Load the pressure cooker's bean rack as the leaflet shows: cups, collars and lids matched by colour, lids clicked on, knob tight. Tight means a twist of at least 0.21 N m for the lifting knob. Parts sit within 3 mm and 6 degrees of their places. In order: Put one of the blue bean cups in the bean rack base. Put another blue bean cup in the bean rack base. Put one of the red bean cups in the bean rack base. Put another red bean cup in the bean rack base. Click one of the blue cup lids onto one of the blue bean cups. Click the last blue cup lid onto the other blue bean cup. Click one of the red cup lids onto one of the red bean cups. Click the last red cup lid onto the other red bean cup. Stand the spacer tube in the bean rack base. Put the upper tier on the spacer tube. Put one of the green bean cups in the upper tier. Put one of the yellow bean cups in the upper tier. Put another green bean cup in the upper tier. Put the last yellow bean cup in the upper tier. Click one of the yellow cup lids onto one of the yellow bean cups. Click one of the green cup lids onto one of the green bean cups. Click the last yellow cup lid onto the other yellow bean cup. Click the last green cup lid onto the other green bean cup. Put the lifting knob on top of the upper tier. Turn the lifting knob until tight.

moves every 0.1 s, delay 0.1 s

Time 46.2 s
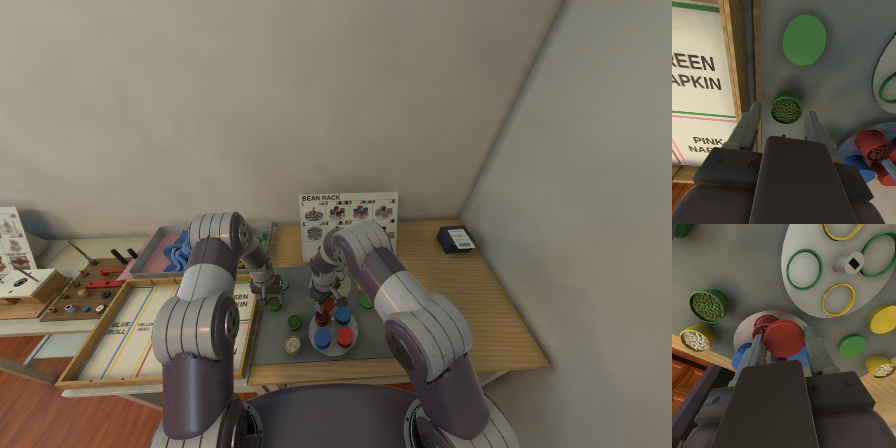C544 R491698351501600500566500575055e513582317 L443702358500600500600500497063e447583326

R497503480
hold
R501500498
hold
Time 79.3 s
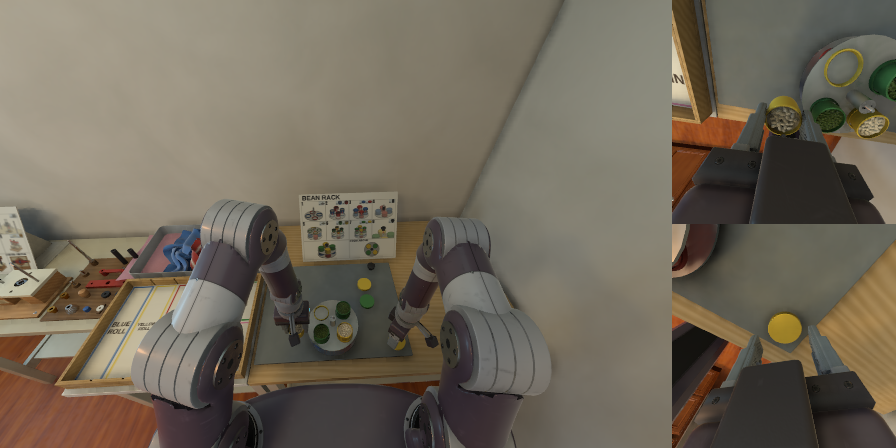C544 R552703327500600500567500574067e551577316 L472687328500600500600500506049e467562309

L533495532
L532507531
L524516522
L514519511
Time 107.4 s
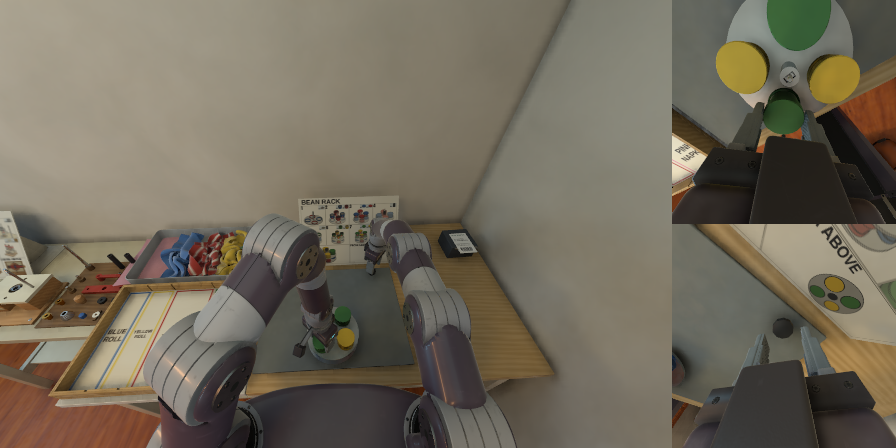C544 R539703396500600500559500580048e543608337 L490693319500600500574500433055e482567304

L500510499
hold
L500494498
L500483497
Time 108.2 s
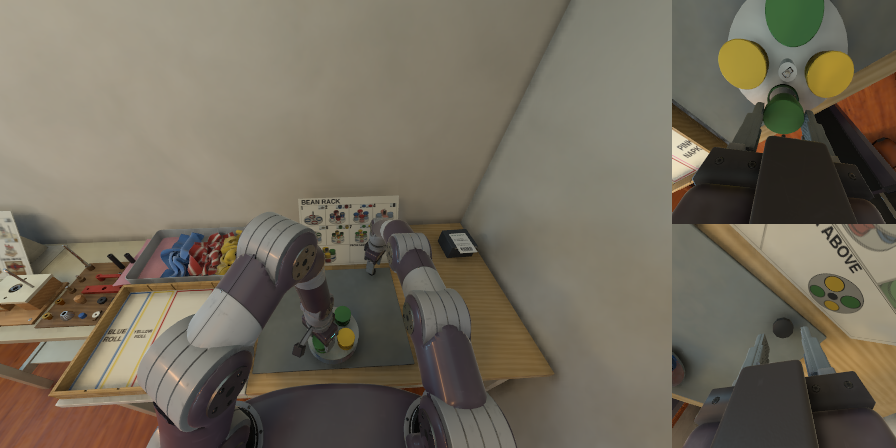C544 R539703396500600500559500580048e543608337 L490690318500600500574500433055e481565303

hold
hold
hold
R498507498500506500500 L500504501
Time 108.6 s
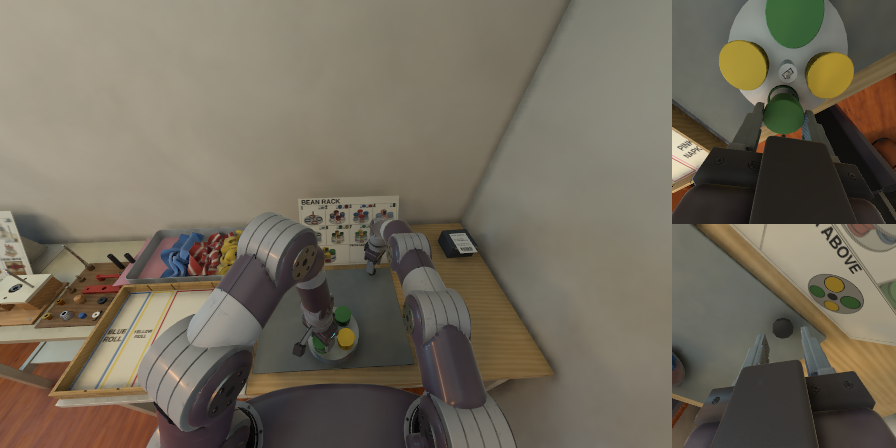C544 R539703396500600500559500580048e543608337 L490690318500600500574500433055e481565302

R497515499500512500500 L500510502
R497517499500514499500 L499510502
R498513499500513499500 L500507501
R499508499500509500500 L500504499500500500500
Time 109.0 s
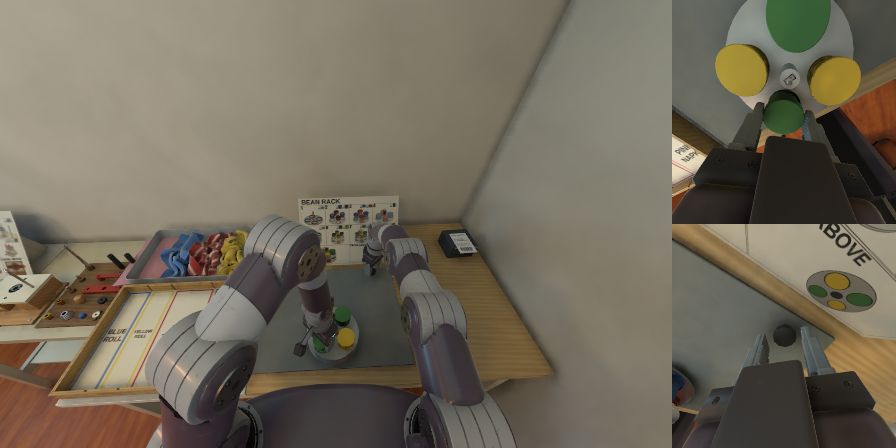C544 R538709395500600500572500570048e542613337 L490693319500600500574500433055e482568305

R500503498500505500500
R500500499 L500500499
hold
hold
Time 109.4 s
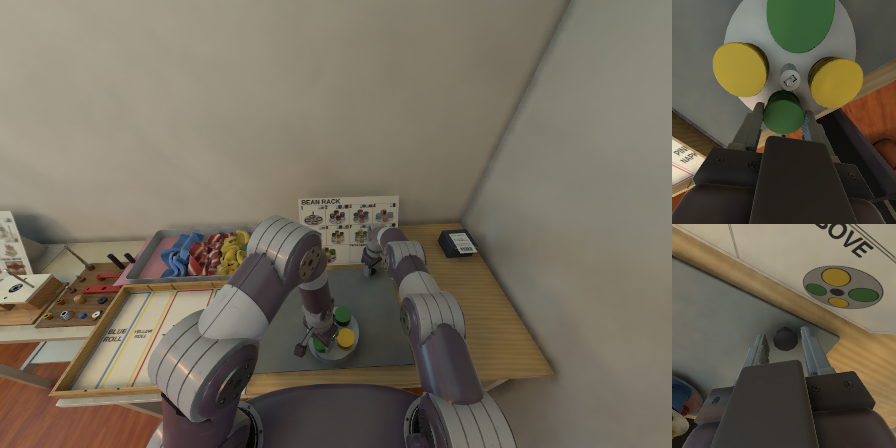C544 R538711396500600500576500565048e542616337 L490694320500600500574500433055e482569306

R500499499501500500474 L500500499500500500514
L500500499500500500509
hold
hold
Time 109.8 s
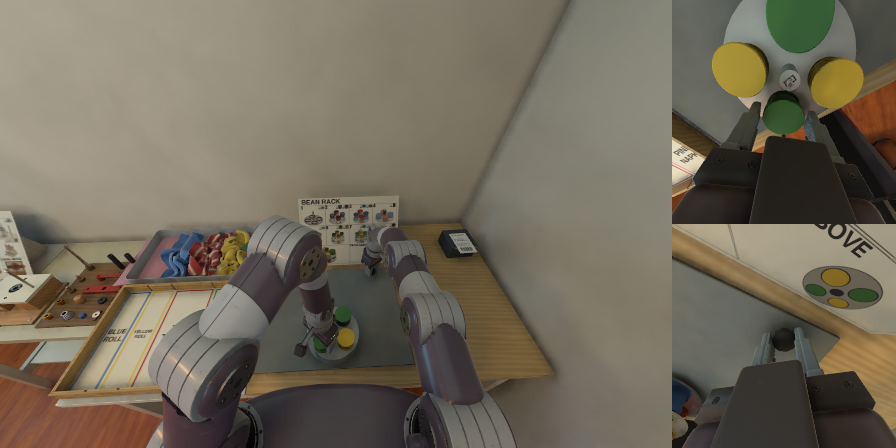C544 R538711396500600500576499565031e542615337 L490695320500600500574500433064e482569306

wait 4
L499499498
hold
hold
hold
R497489495 L500486499
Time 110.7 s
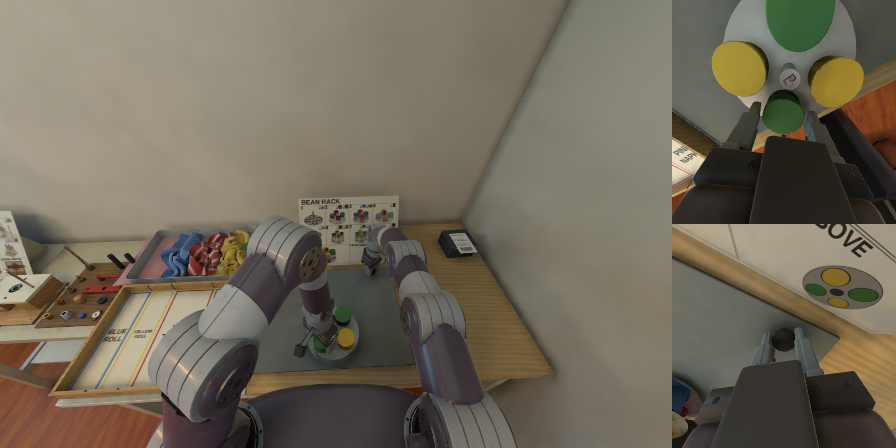C544 R538711396500600500576499565031e542615337 L490694319500600500574500433064e482569305

R494480490499497501500 L496474500
R488474481499483501500 L479474505
R483475472499467500500 L461482512
R479476468500458499500 L451489518
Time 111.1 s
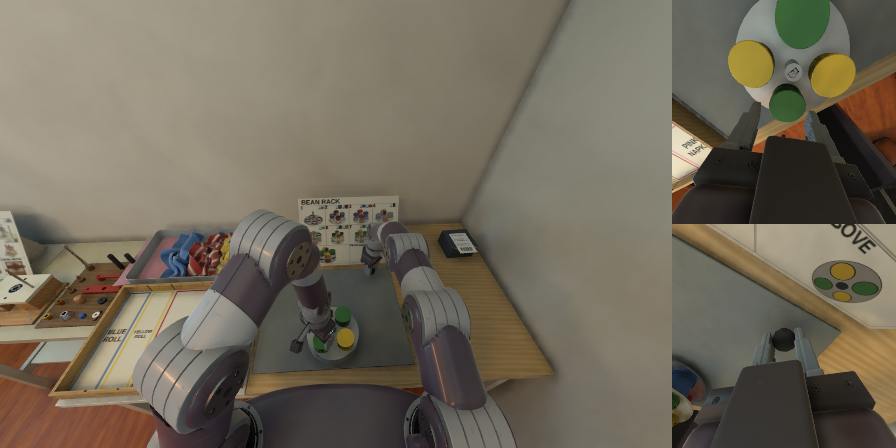C544 R536705392499600500569500572031e540605336 L487687320500600500574500433064e477563302

R478478467499456500500 L448494520
R478480466499456500500 L448498520
R479481464499457500500 L448500521
R478482463499457500500 L448502520
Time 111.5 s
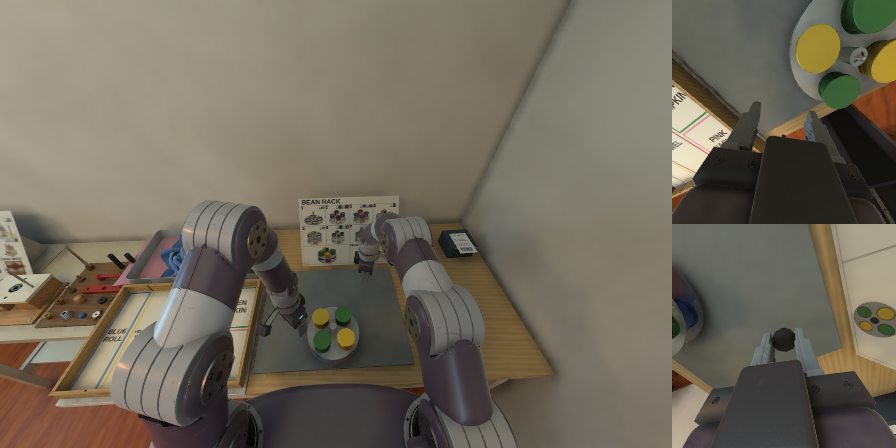C544 R528695378500600500514500599031e536588329 L466684329501600499574499433064e462561306

R477483462499456500500 L449503520
R476485462499456500500 L457505517
R477487462499456500500 L469506513
R477488462499456501500 L483504507
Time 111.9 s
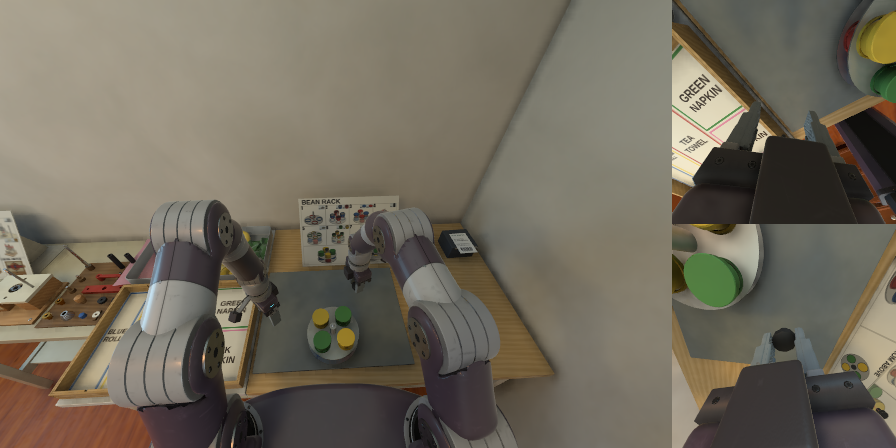C544 R518689363500600500452500588031e530577321 L446686337501600499574499433064e448564310

R477487463499456501500
R478487463499457500500
R479488462499457500500
R478490463499456501500
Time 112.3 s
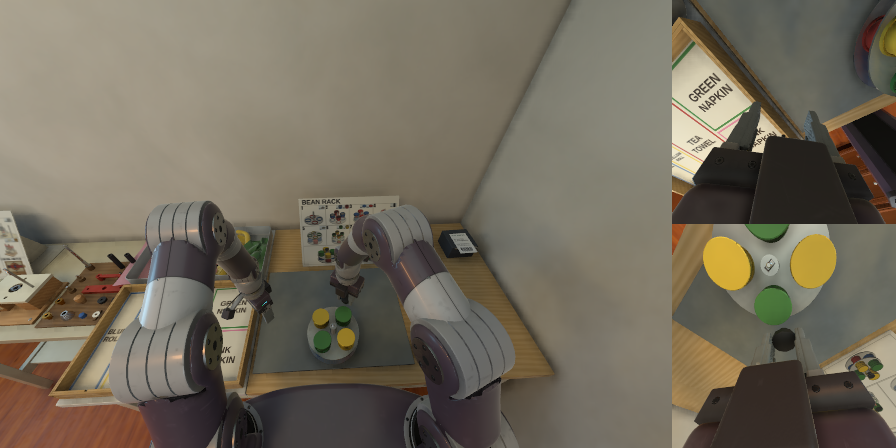C544 R509684349500600500413500549031e524568311 L442687339500600499574499433064e446565311

R478493464499457501500
R483498470500465500500
R489503478500475500500
R495504488499486501500
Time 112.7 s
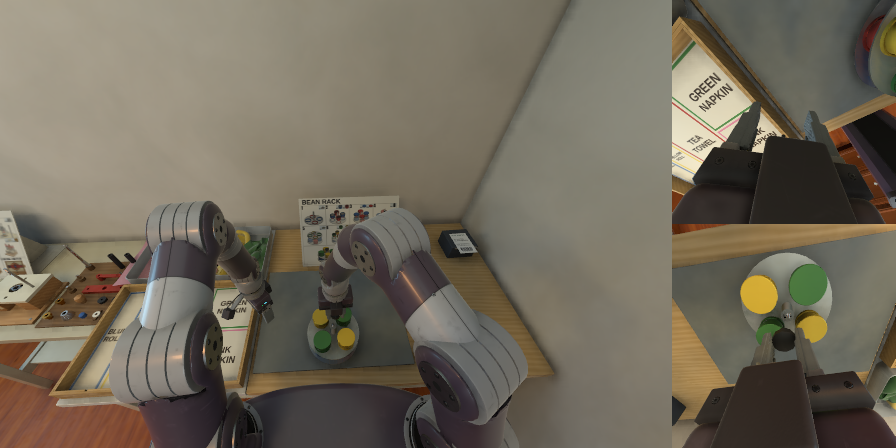C544 R500681333501600500401501485031e519564303 L442687339500600500574500433064e446565312

R498501495
hold
hold
hold
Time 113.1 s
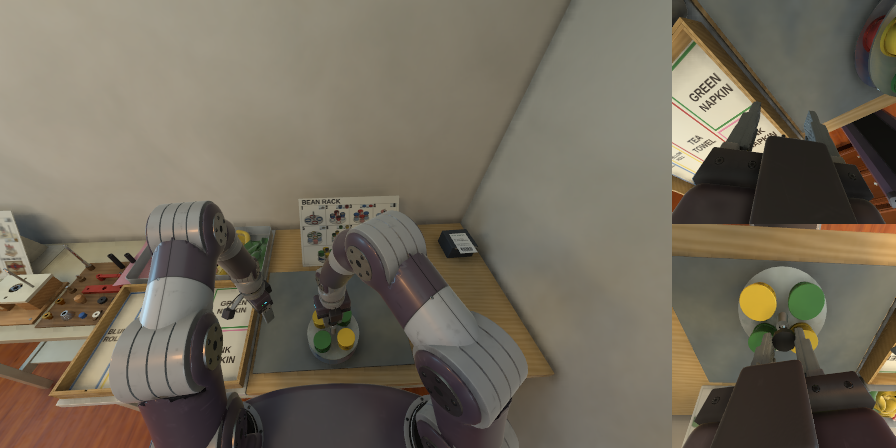C544 R498682330500600499404500473031e518564302 L442687339500600500574500433064e446565312

hold
L501499499
L502499499
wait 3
R502504498
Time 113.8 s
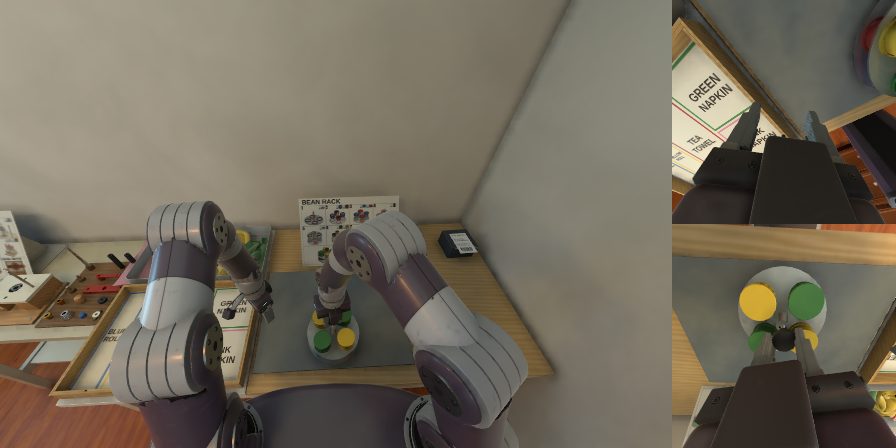C544 R498682330500600499404500473031e518564302 L442687339500600500574500433064e446565312

R502508497
R502509498
R501508498
R501508498
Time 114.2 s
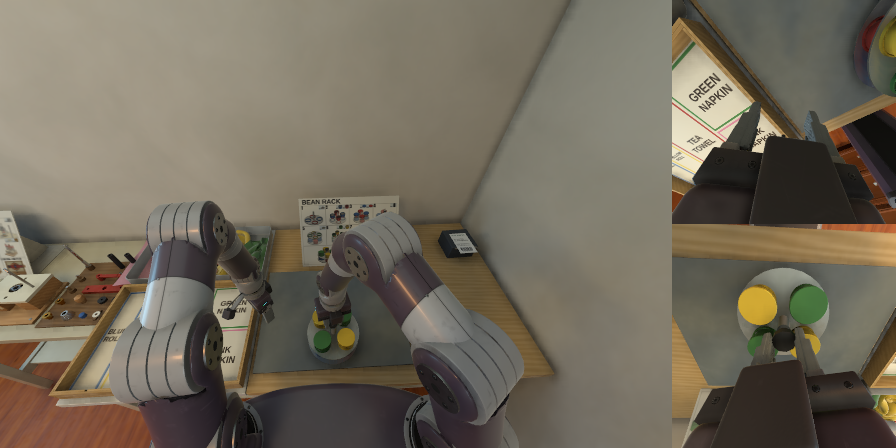C544 R499685330500600499404500473031e517566303 L442687339500600500574500433064e446565312

R501507498
R501504497
hold
hold
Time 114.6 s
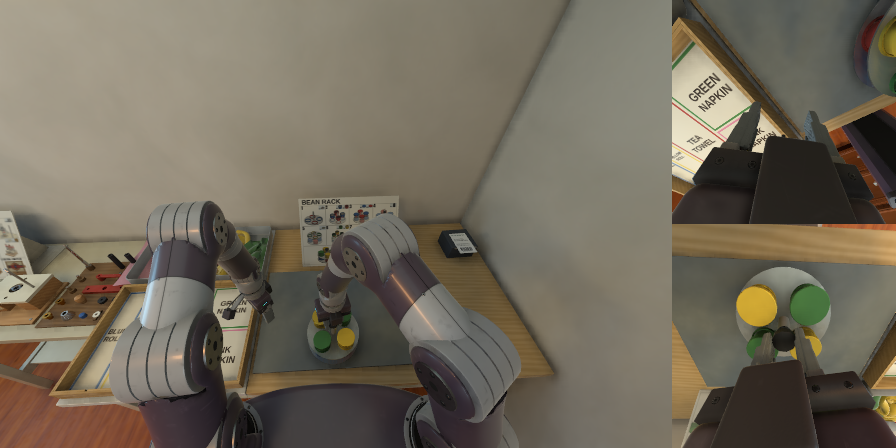C544 R499687330500600500404500473031e517567304 L442687339500600500574500433064e446565312

R501504497500518500500
R501504497500537500500
R501504497500549499500
R501504497500555500500
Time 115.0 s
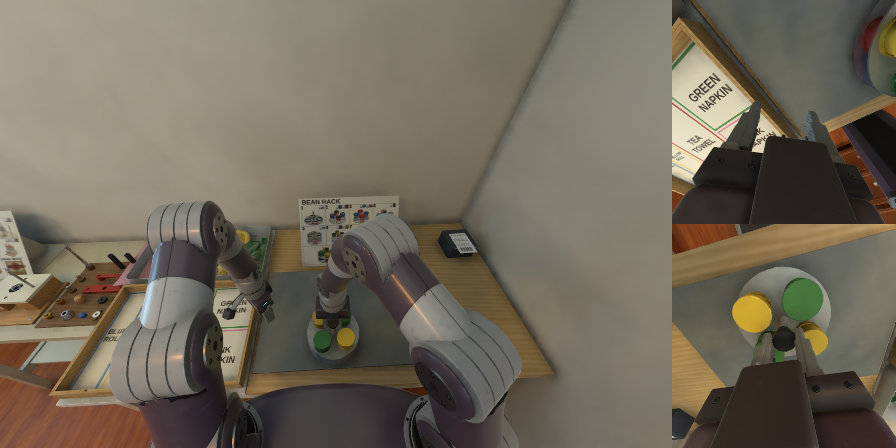C544 R499687330500600500400500507031e517567304 L442687339500600500574500433064e446565312

R501504498499558500500
R501504498499559500500
R500504498500559500500
R500504498499559500500
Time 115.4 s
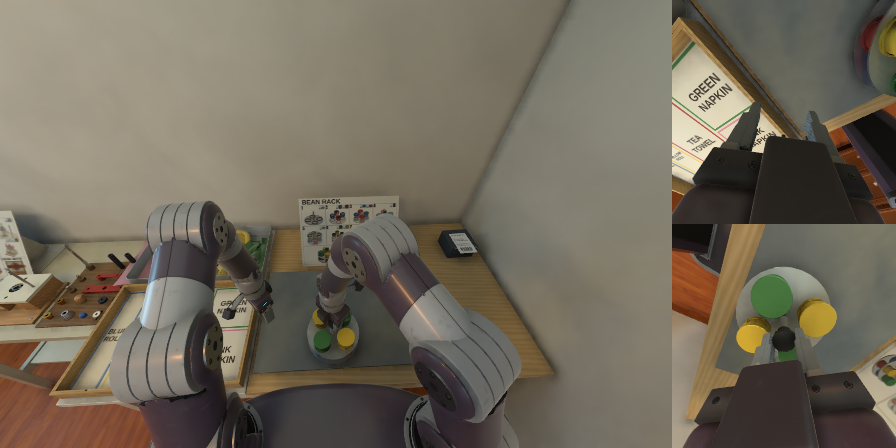C544 R499687330500600500431500572031e517567304 L442687339500600500574500433064e446565312

R500504498499559500500
R500504498500559500500
R500504498500559500500
R500504497500559501500
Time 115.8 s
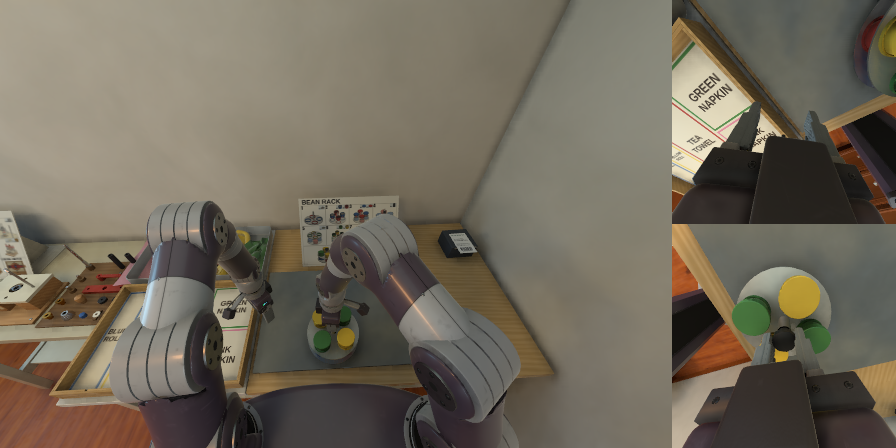C544 R499687330500600500510500600031e516567304 L442687339500600500574500433064e446565312

R501504497500559501500
R501504497500559500500
R501504497500559500500
R501504497500558501500
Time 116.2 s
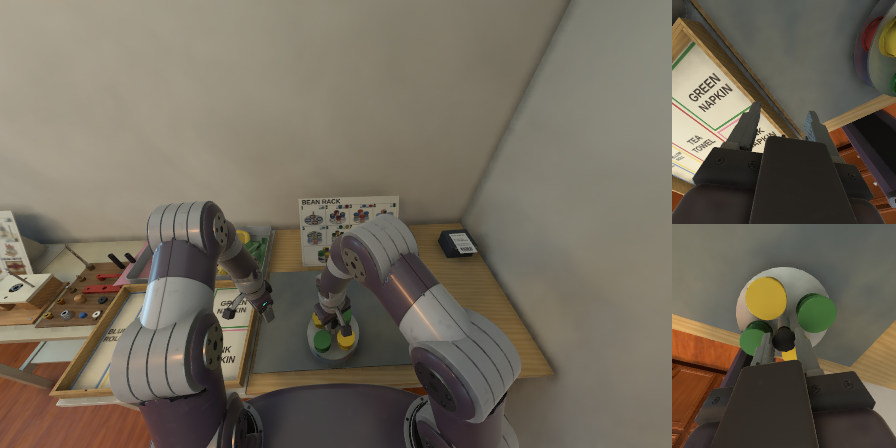C544 R499687330500600501588499548031e517567304 L442687339500600500574500433064e446565312

R501504497500559501500
R501504497499559501500
R501504497499559501500
R501504497500559500500
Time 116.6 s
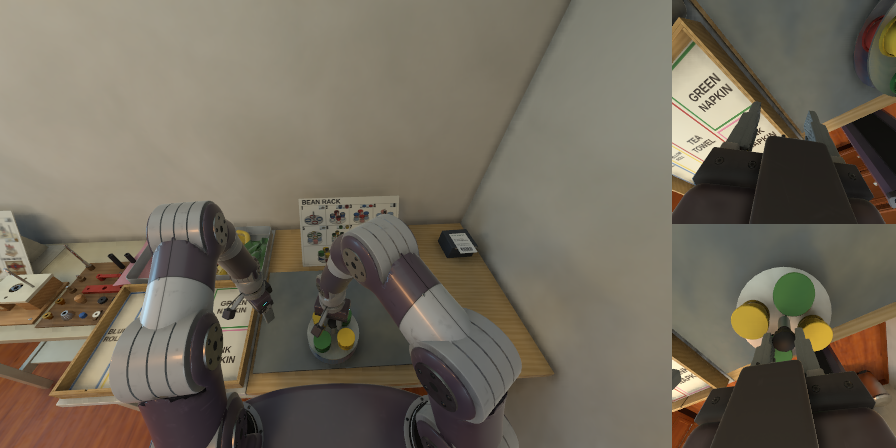C544 R499687330500600500594500465031e517567304 L442687339500600500574500433064e446565312

R501504497500559500500
R501504497500559501500
R500504497500559501500
R500505497500559501500
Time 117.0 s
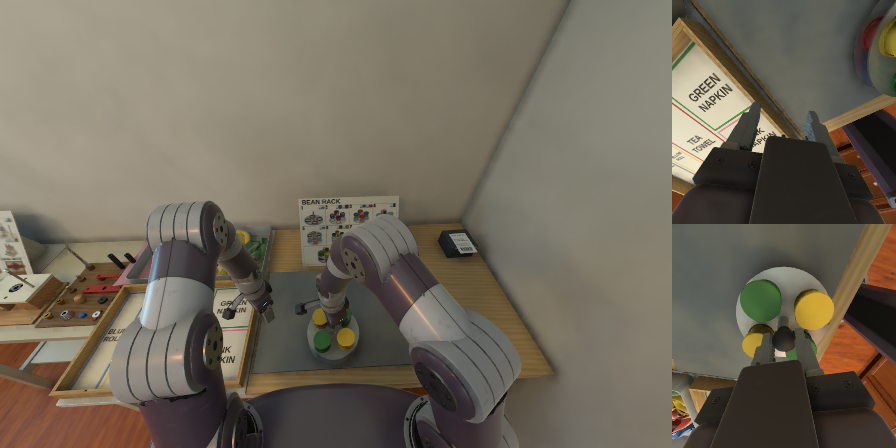C544 R499687330500600500545500410031e516567304 L442687339500600500574500433064e446565312

R500505497500559501500
R500505497500556500500
R500505497500544500500
R500505497500530500500
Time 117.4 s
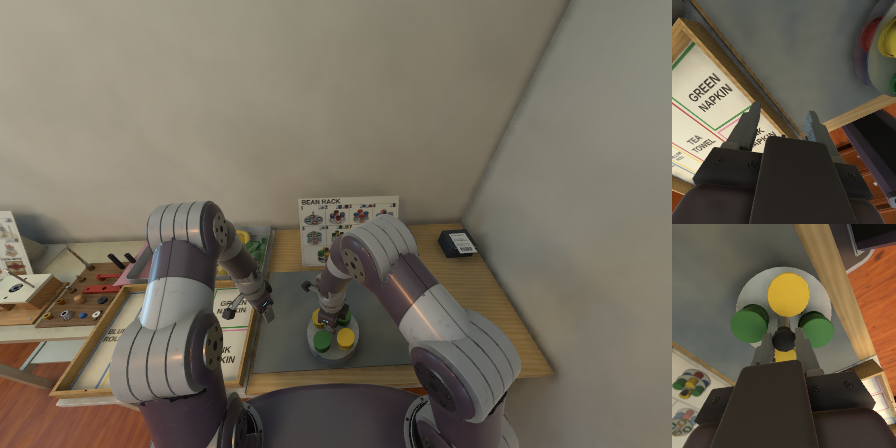C544 R499687330500600500455500411031e516567304 L442687339500600500574500433064e446565312

R500505497500516500500
hold
hold
R500505497500500500514
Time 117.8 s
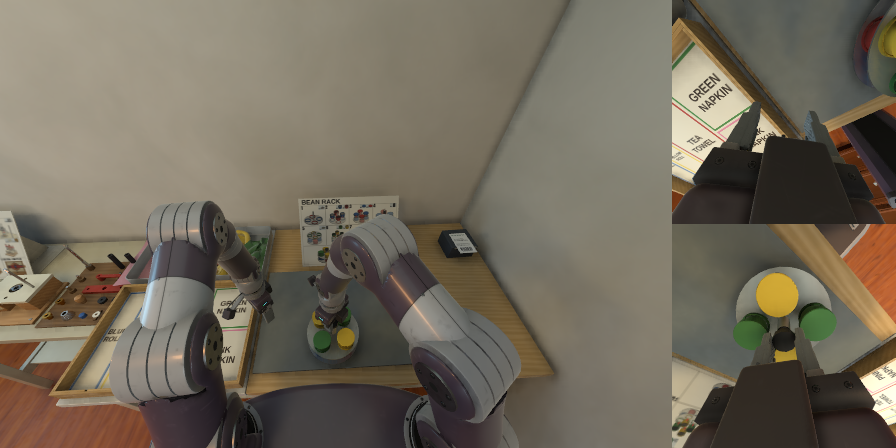C544 R498687330500600500438500421031e516567304 L442687339500600500574500433064e446565312

R500505497500500500513
R500504497
hold
R501498499500497500500
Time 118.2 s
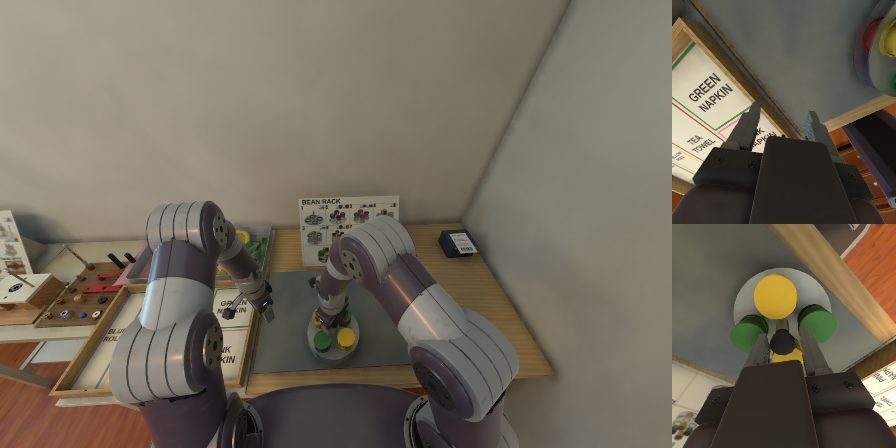C544 R499688329500600500438500421044e516568304 L442687339500600500574500433064e446565312

R501498499500483500500
R501497499500467500500
R501497499500454500500
R502497499500447500500
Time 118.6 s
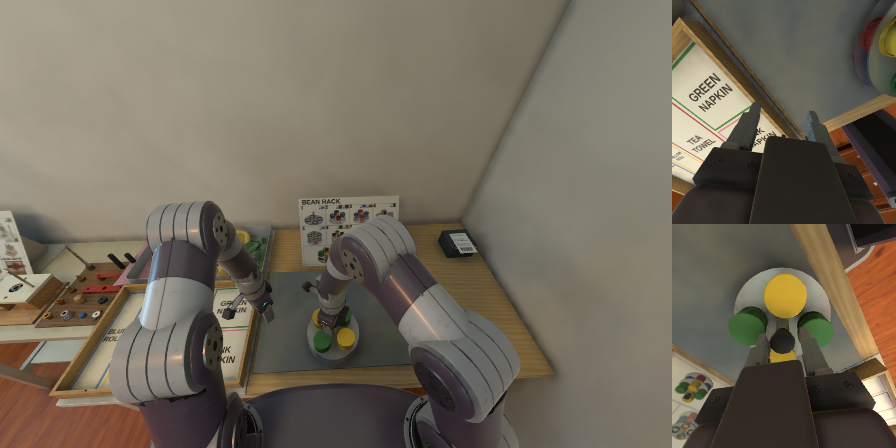C544 R499687329501600500468500405044e516568304 L442687339500600500574500433064e446565312

R501498499500445500500
R501499500499444500500
R501499500499444500500
R501499500500444500500
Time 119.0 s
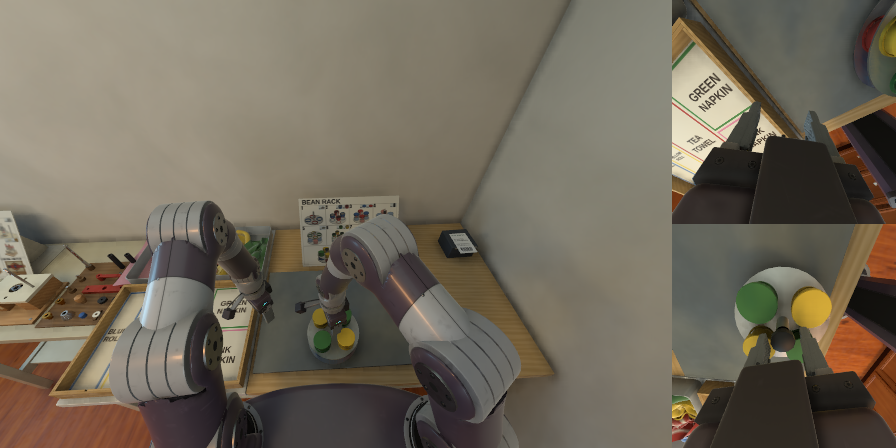C544 R499687330501600500537500407044e516567304 L442687339500600500574500433064e446565312

R501499499500444500500
R501500499500444500500
R500500499500444500500
R500500499500444500500
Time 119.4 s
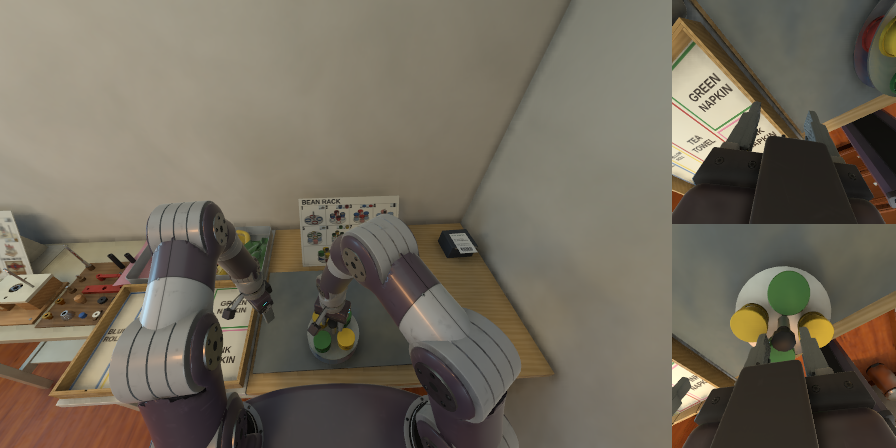C544 R499687330500600500597500475044e517567304 L442687339500600500574500433064e446565312

R500499499500444500500
R501499498500444500500
R501499499500444500500
R501500499500445500500
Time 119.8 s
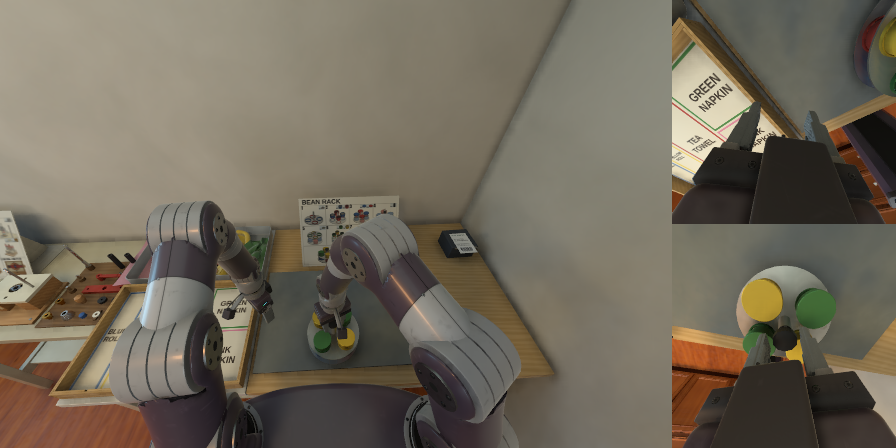C544 R499687330500600500584500554044e517567304 L442687339500600500574500433064e446565312

R501500499500444500500
R501500499500444500500
R501499499500444500500
R501499499500445500500
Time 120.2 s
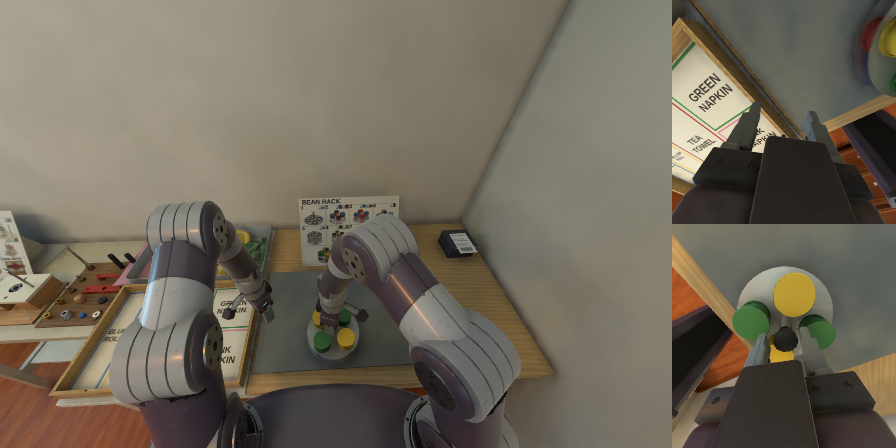C544 R499687330500600500517500599044e517567304 L442687339500600500574500433064e446565312

R501499499500444500500
R501499499500444500500
R500500499501444500500
R500500499501447500500
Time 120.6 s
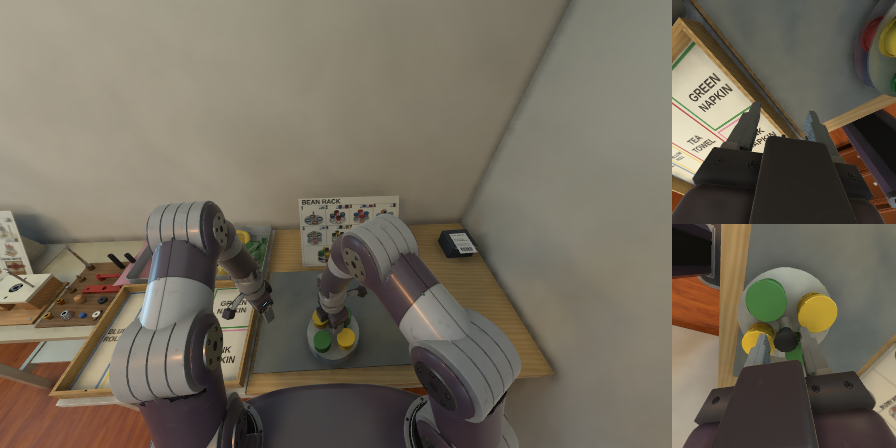C544 R499687330500600499439500579044e517567304 L442687339500600500574500433064e446565312

R501500499500458500500
R501499499500472500477
R501499499500486500500
R501499499500495500500
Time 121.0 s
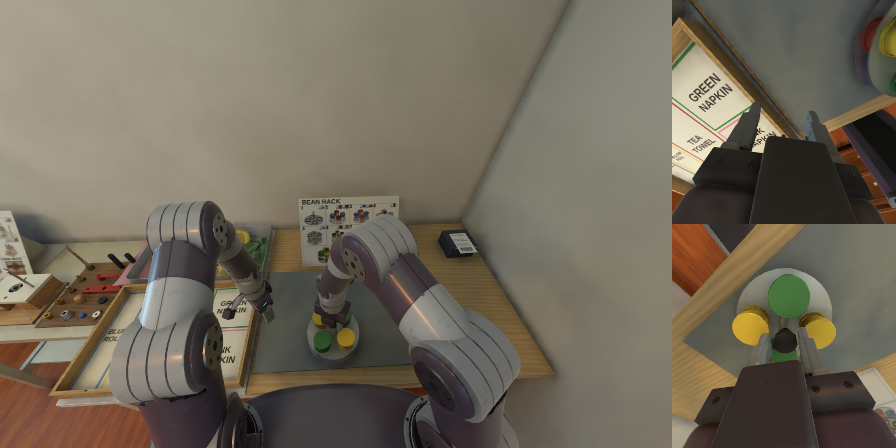C544 R499687330500600500407500536032e517567304 L442687339500600500574500433064e446565312

hold
R501499499500503500500
R501500499500518500500
R501501499500534500500
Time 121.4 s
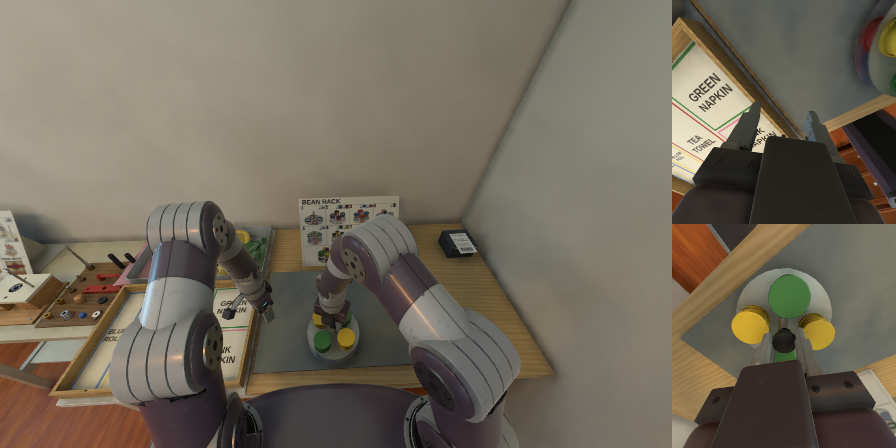C544 R499687330500600500408500538031e517567304 L442687339500600500574500433064e446565312

R501502499500546500500
R501502499500553500500
R502502499500556500500
R502503499500557500500
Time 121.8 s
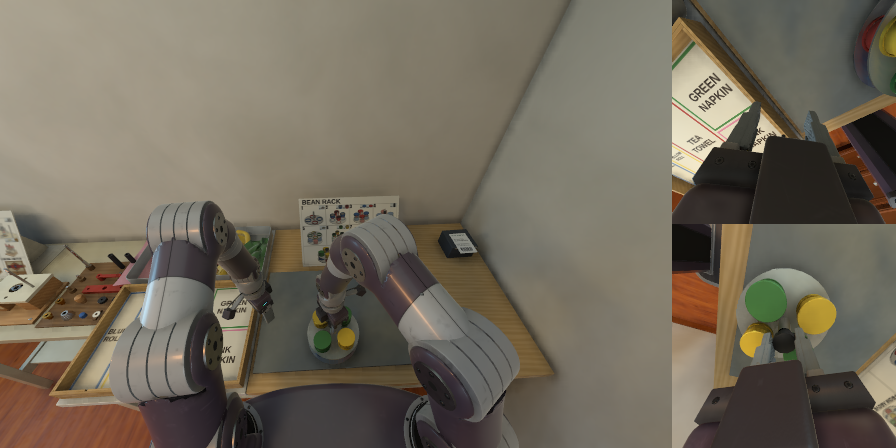C544 R498687330500600500453500588031e517567304 L442687339500600500574500433064e446565312

R502503498500557500500
R502503498500556500500
R502503498500556500500
R502503497500556500500
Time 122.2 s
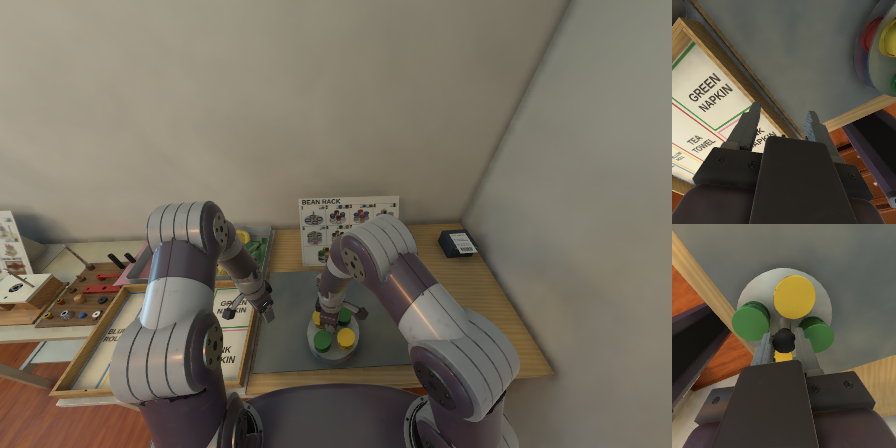C544 R498687330500600500524500597031e517567304 L442687339500600500574500433064e446565312

R502504497500557500500
R502504497500557500500
R501504497500556500500
R501504497500556500500
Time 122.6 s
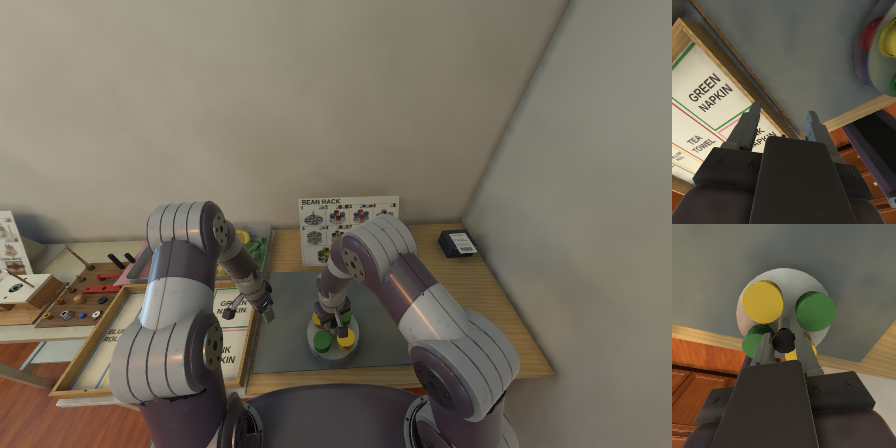C544 R499687330500600500588500548031e516567304 L442687339500600500574500433064e446565312

R501504497500556500500
R501504497500556500500
R501504496500556500500
R501504496500557500500
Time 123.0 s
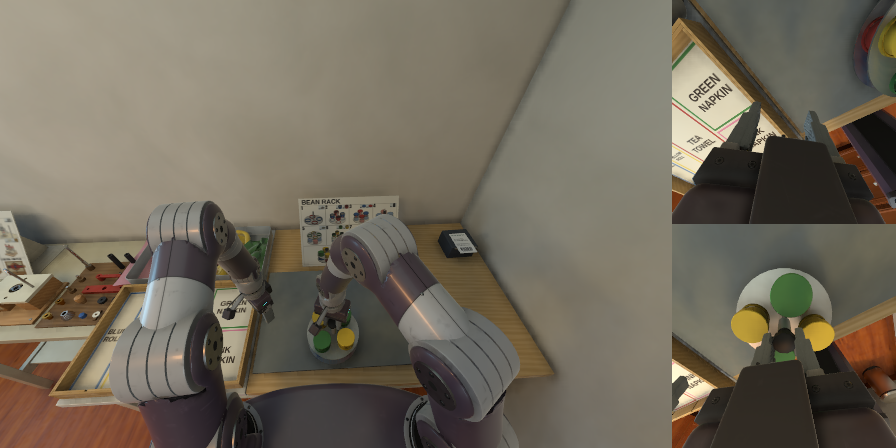C544 R499687330500600501591500459031e516567304 L442687339500600500574500433064e446565312

R500504496500556500500
R500504496500556500500
R500504496500556501500
R499503497500557501500
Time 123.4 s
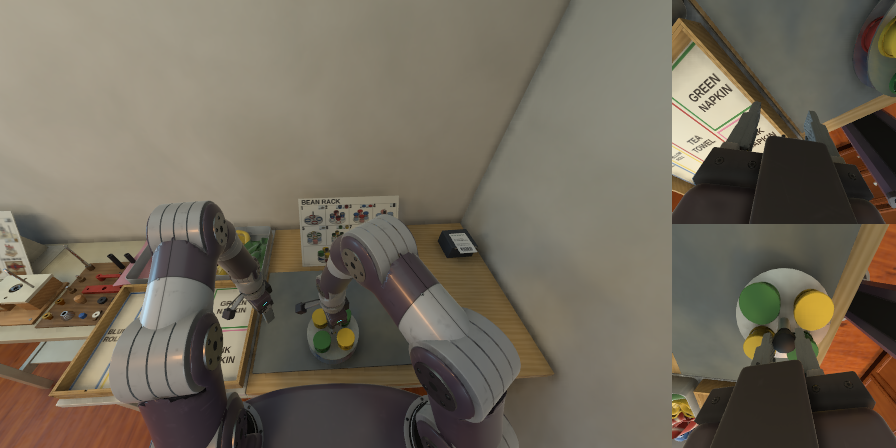C544 R499687330501600500531500405031e516567304 L442687339500600500574500433064e446565312

R499503497500557500500
R499503497500554500500
R499503498500543500500
R499503498500529500500
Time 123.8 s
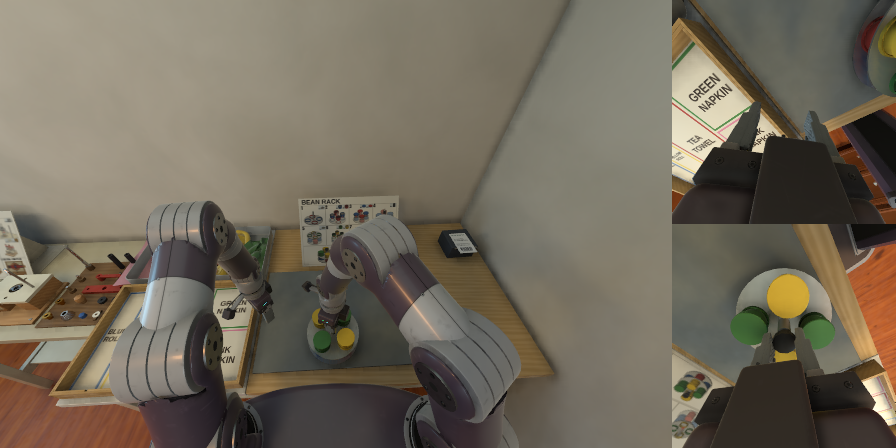C544 R499687330501600500454500411031e516567304 L442687339500600500574500433064e446565312

R499503498500515500500
hold
hold
R499503498500500500514
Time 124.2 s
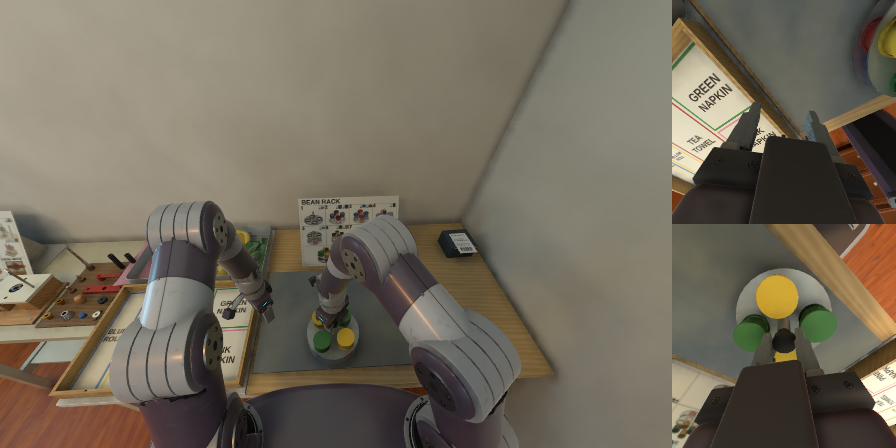C544 R499687330500600500438500422031e516568304 L442687339500600500574500433064e446565312

R499503498500500500513
hold
hold
R501499499500497501500
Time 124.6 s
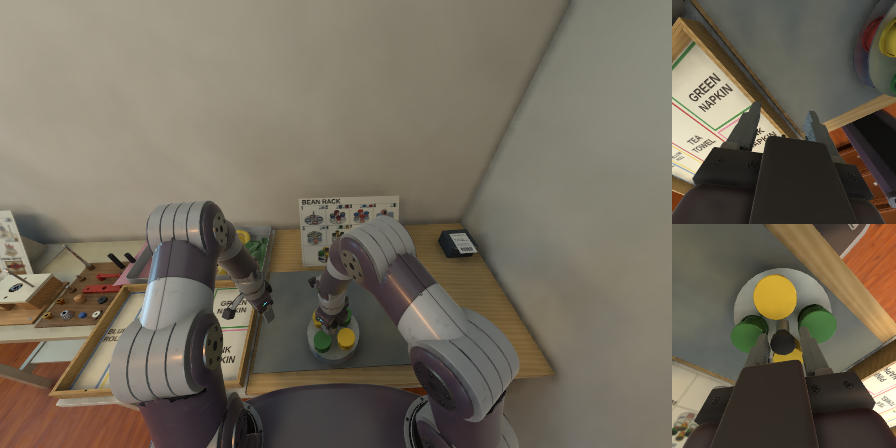C544 R499688329501600500438500422044e516568304 L442687339500600500574500433064e446565312

R502498499500482501500
R502498499500466500500
R501498499500454500500
R500497500500447500500
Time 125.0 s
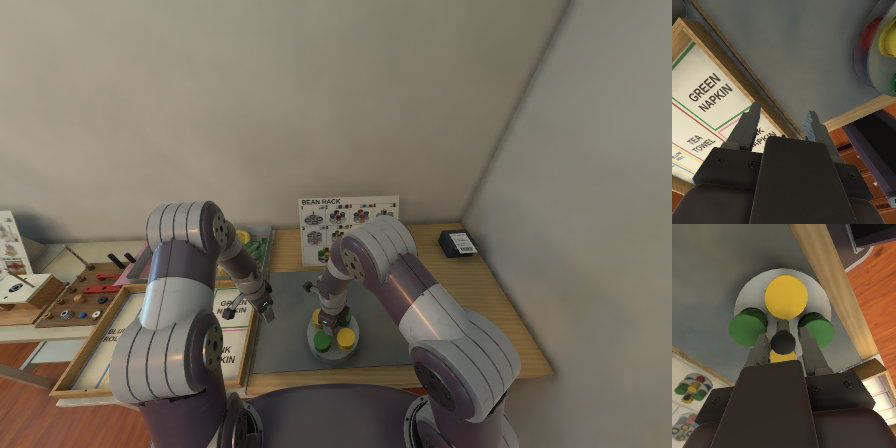C544 R499688329500600500468500405044e516568304 L442687339500600500574500433064e446565312

R500498500500445500500
R500499499500444500500
R500499498500444500500
R501499499500444500500
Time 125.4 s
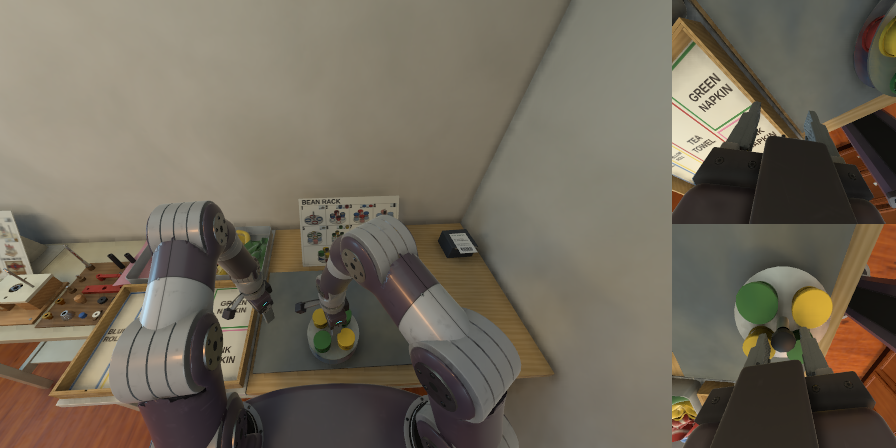C544 R499687330500600500537500407044e516568304 L442687339500600500574500433064e446565312

R501499499500444500500
R501499499500444500500
R501499500500444500500
R501500500500444500500
